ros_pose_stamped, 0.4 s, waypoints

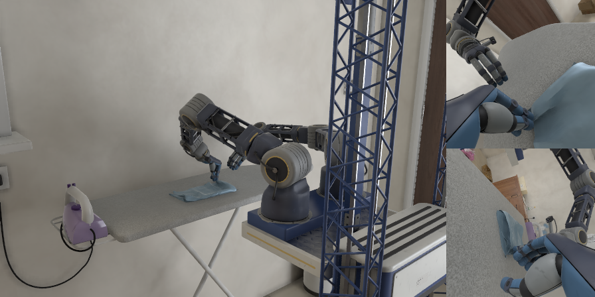R 788 -159 934, 24 45 -86, -46 83 30, 30, tips 13 18 104, 18 60 106, 4 61 105, -10 61 103. L 778 -42 910, 0 -5 -100, -8 100 -5, 0, tips 11 -36 105, 18 -40 105, 4 -39 106, -10 -38 103. Camera -619 1012 1498, 76 -60 -25, -62 -79 0
right_pose: {position: {x: 0.7877, y: -0.1591, z: 0.9342}, orientation: {x: -0.208, y: 0.942, z: 0.199, w: 0.173}}
right_gripper: {position: 0.0301}
right_thumb: {thumb_x: 0.0127, thumb_y: 0.0181, thumb_z: 0.1042}
right_index: {index_x: 0.0175, index_y: 0.0604, index_z: 0.1055}
right_middle: {middle_x: 0.0037, middle_y: 0.0611, middle_z: 0.1053}
right_ring: {ring_x: -0.0104, ring_y: 0.0612, ring_z: 0.1025}
left_pose: {position: {x: 0.7780, y: -0.0425, z: 0.9097}, orientation: {x: -0.042, y: 0.999, z: -0.026, w: 0.001}}
left_gripper: {position: 0.0000}
left_thumb: {thumb_x: 0.0110, thumb_y: -0.0356, thumb_z: 0.1055}
left_index: {index_x: 0.0182, index_y: -0.0397, index_z: 0.1047}
left_middle: {middle_x: 0.0039, middle_y: -0.0393, middle_z: 0.1060}
left_ring: {ring_x: -0.0105, ring_y: -0.0381, ring_z: 0.1026}

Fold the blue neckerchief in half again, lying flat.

right_pose: {position: {x: 0.7887, y: -0.1580, z: 0.9354}, orientation: {x: -0.201, y: 0.938, z: 0.219, w: 0.180}}
right_gripper: {position: 0.0299}
right_thumb: {thumb_x: 0.0127, thumb_y: 0.0178, thumb_z: 0.1043}
right_index: {index_x: 0.0176, index_y: 0.0611, index_z: 0.1055}
right_middle: {middle_x: 0.0037, middle_y: 0.0610, middle_z: 0.1054}
right_ring: {ring_x: -0.0104, ring_y: 0.0611, ring_z: 0.1025}
left_pose: {position: {x: 0.7786, y: -0.0422, z: 0.9077}, orientation: {x: -0.042, y: 0.999, z: -0.026, w: 0.001}}
left_thumb: {thumb_x: 0.0138, thumb_y: -0.0516, thumb_z: 0.1000}
left_index: {index_x: 0.0169, index_y: -0.0329, index_z: 0.1017}
left_middle: {middle_x: 0.0040, middle_y: -0.0346, middle_z: 0.1036}
left_ring: {ring_x: -0.0105, ring_y: -0.0384, ring_z: 0.1025}
